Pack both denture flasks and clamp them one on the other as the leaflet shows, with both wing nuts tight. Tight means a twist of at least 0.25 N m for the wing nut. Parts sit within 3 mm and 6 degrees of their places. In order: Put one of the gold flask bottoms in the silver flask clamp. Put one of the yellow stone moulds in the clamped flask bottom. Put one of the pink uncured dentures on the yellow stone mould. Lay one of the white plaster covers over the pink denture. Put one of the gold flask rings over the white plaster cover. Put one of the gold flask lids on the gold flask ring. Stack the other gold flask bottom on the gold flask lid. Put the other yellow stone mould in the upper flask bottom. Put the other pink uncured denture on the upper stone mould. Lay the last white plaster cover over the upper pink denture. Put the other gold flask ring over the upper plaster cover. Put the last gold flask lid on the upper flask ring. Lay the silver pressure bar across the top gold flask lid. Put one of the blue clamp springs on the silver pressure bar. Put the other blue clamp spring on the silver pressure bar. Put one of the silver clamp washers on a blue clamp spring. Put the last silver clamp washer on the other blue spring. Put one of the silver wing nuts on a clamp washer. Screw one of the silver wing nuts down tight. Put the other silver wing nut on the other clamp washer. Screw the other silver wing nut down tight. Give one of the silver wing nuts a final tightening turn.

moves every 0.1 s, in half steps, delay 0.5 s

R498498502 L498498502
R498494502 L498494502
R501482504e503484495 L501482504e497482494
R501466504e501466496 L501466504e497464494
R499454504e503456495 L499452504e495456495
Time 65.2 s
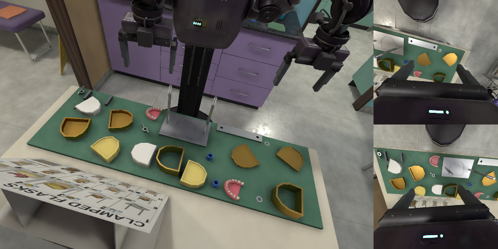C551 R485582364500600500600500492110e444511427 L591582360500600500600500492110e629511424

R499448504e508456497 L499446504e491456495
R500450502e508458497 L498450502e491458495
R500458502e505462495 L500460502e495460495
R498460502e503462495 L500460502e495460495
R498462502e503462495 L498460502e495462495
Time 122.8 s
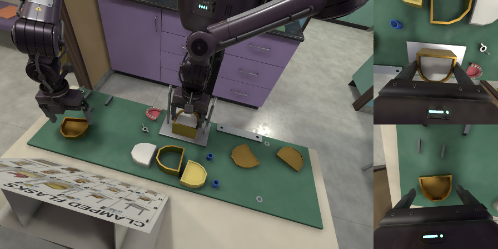C551 R421638355500600500600500502105e419536423 L518633361500600499403500525089e580522362

hold
L509502504
L511502502
L510502500
hold
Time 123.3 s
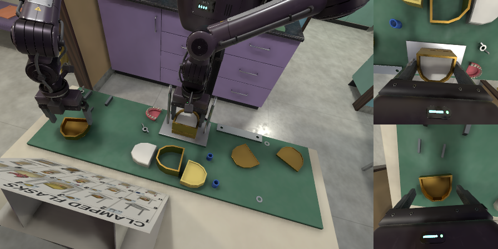C551 R421638355500600500600500502105e419536423 L518633361500600499403500525089e580522362

L507502496
L507502494
hold
L504502493
L504504491
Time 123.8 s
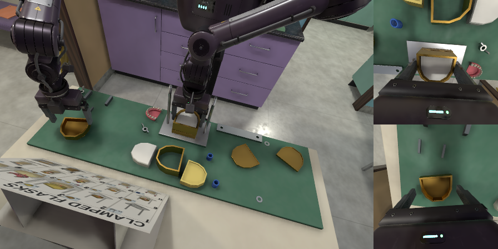C551 R420638355500600500600500502105e419536423 L518633361499600500403499525089e581522362

L502502493
L501502494
L499502494
L497502495
L495502495
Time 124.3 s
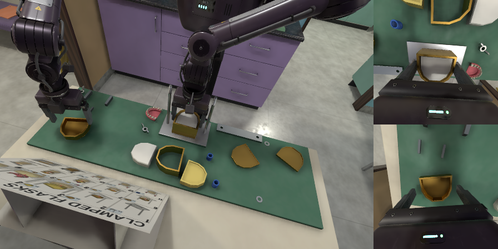C551 R421637355500600500600500502105e419536423 L518633361499600500403500525089e581522362

L493500498
hold
L492500500
L495500503
L495500505
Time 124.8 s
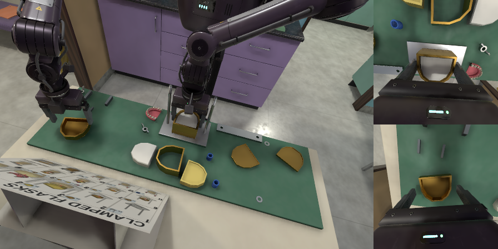C551 R421637355500600500600500502105e419536423 L518633361500600500403500525089e580522362

L496500507
L498500509
L498498511
L499500515
L499500515
